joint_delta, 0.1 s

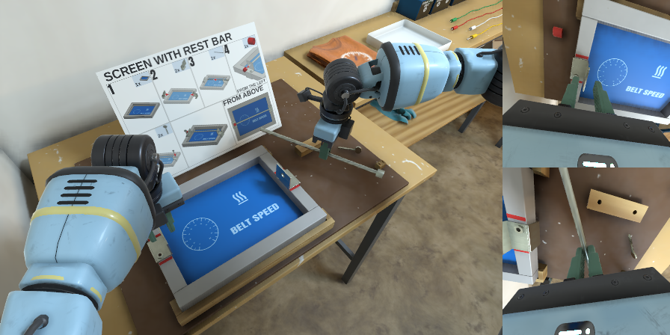R joints 105 19 -96 74 -90 82 28, 563 -102 945, 0 0 -100, 45 -89 0, 9. L joints 115 47 -104 81 -83 82 33, 558 332 990, 0 0 -100, 0 -100 0, 28. Torso joints 472. Base. Camera 209 339 1532, 54 -34 -77, -55 -84 -2

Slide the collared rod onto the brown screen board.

R495485499488498497542491 B500500500
